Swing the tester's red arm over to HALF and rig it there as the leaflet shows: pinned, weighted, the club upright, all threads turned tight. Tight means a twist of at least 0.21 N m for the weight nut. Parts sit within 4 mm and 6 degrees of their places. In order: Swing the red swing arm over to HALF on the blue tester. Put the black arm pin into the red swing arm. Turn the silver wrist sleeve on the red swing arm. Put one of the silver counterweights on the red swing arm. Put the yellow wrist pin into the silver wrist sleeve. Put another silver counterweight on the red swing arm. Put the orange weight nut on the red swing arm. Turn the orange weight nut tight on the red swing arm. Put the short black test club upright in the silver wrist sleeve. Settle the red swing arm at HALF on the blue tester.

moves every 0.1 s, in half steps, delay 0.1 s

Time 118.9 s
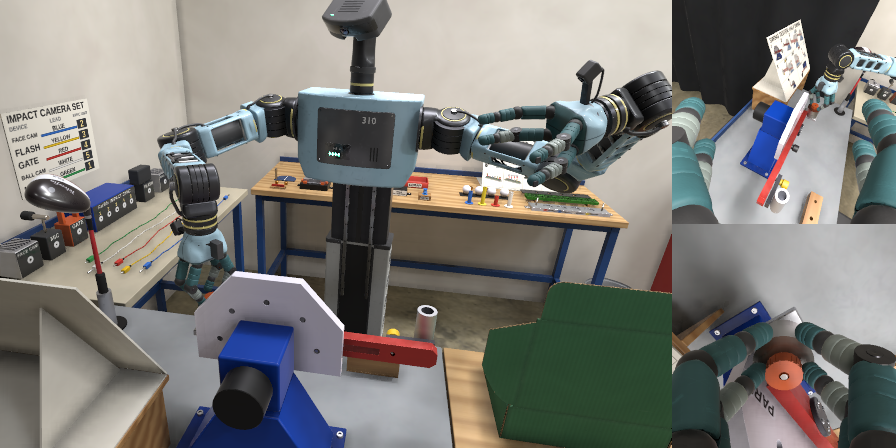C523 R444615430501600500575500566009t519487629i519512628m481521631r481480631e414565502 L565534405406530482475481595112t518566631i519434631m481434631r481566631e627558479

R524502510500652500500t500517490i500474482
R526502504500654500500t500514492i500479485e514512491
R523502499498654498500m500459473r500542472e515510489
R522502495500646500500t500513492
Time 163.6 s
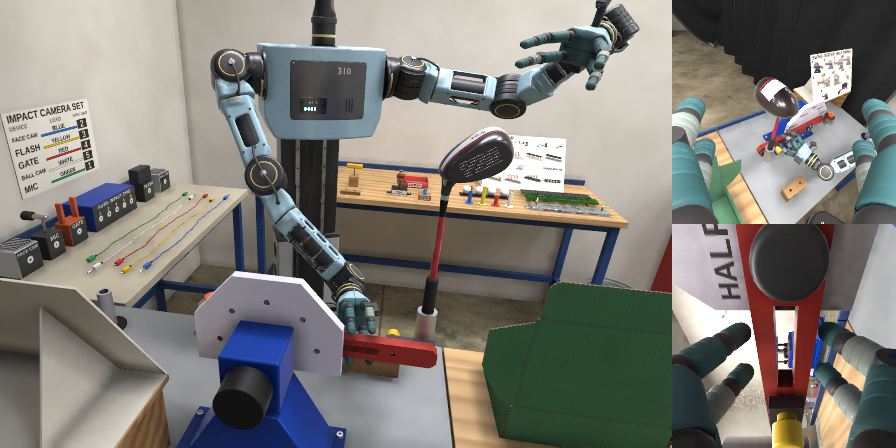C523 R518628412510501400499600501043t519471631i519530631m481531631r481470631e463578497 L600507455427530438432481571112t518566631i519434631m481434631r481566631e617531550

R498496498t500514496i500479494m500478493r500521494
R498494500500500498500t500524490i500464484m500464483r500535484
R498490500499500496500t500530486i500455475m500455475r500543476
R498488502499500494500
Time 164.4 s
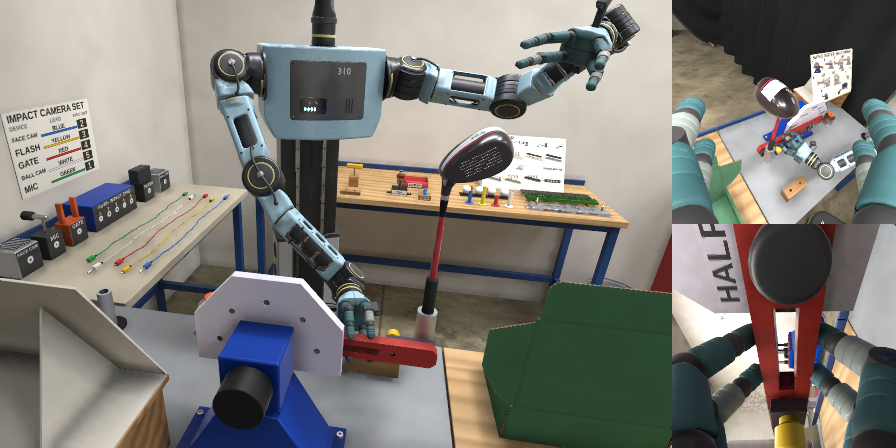C523 R518627411510501401501600502033t518477630i519526631m481527631r481478630e461578497 L600507454427530438432481571112t518566631i519434631m481434631r481566631e617531550

hold
hold
hold
R498486500497500495500
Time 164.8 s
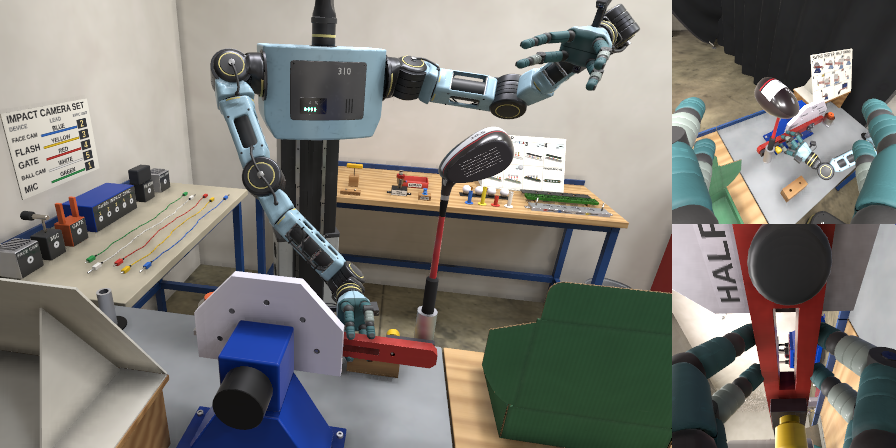C523 R518627411510501401502600502033t518477629i519526631m481527631r481478630e461578497 L600507454427530438432481571112t518566631i519434631m481434631r481566631e617531550

R498484500497500493500
hold
hold
hold
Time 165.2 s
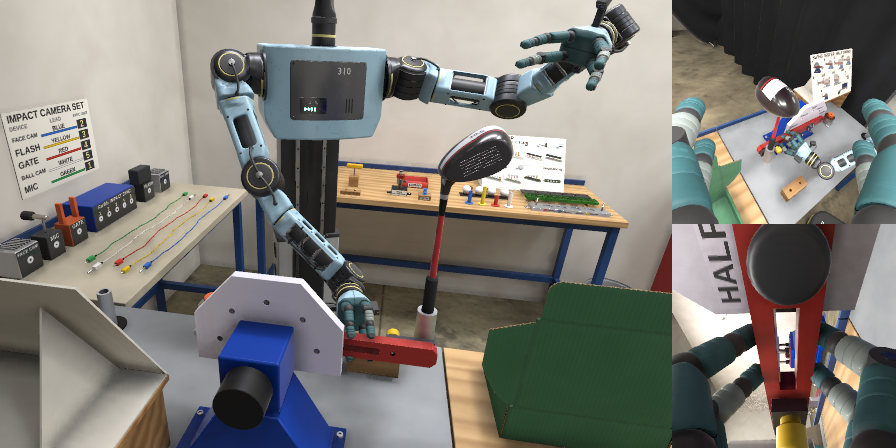C523 R518627411510502401503600502033t518477629i519526631m481527631r481478630e461578497 L600507454427530438432481571112t518566631i519434631m481434631r481566631e617531550

hold
R498490500497500497500t500514495i500475491m500474491r500521492
R498492502496500499500t501500500i500501500m500500499r500499500
R495492511t500498500i500502500m500502500r500498500
R496492528498500500500t500496500i500503500m500503500r500496500
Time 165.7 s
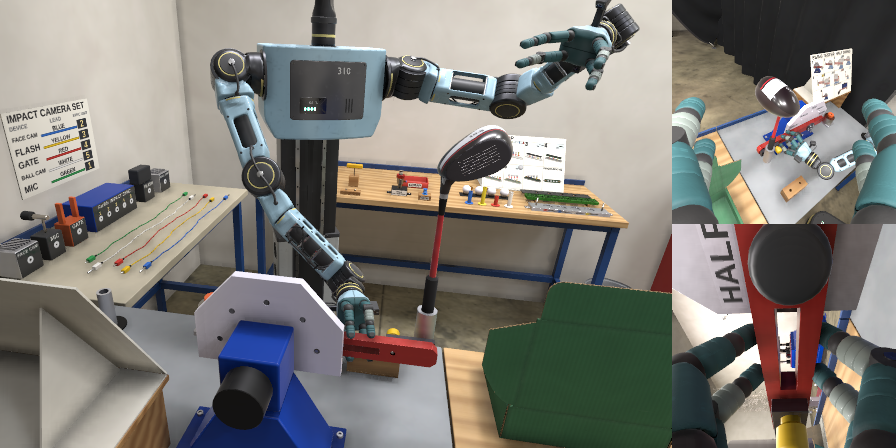C523 R518626411510501401502600501037t519477629i519530631m481531631r481477630e461578497 L600507455427530438432481571112t518566631i519434631m481434631r481566631e617531550

R492492554t500488501i500508500m500508500r500486500e454522506
R488490577t500482501i500515500m500515500r500481501e436528512
R484482595t500485501i500516499m500513500e428530518
R480476604i500509500m500507500e429530525
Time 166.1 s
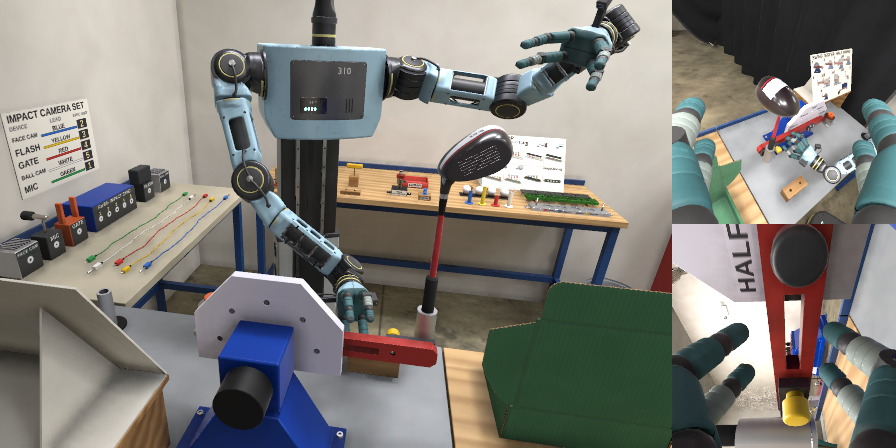C523 R517625422510501401503600501065t519461631i519542631m481543631r481462631e451582499 L600507455427530438432481571112t518566631i519434631m481434631r481566631e617531550

R476466607t500496500i500501500m500501500r500495500e428526529
R472458604e430520529
R474458588e441514524
R477466566m500499500
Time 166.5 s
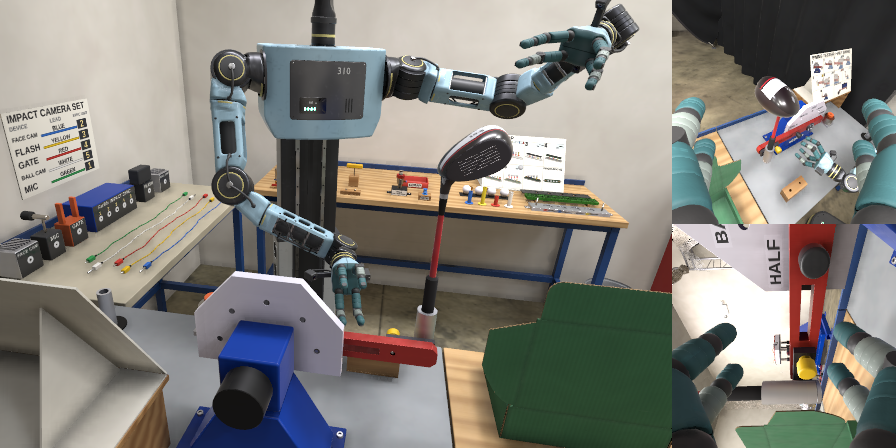C523 R514619438510501401503600502071t519457631i519544631m481544631r481457631e439586503 L600507455427530438432481571112t518566631i519434631m481434631r481566631e617531550

R484480542i500499500
hold
hold
hold
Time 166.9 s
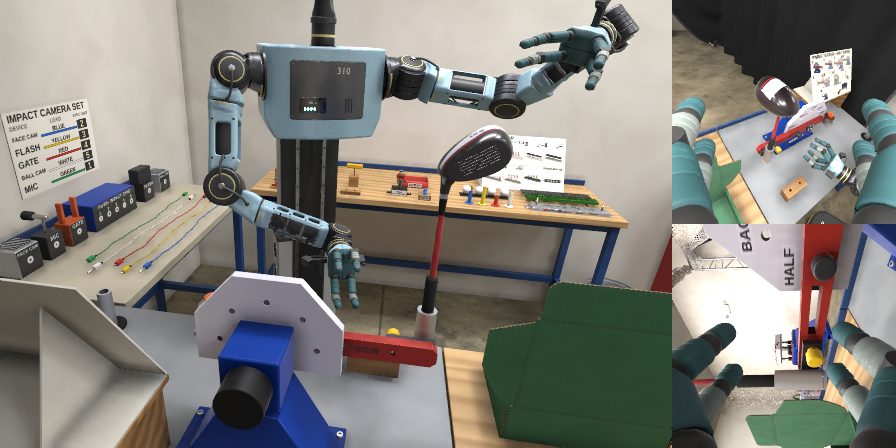C523 R512616443510501401502600501070t519457631i519544631m481544631r481457631e436587505 L600507455427530438432481571112t518566631i519434631m481434631r481566631e617531550

hold
hold
hold
hold
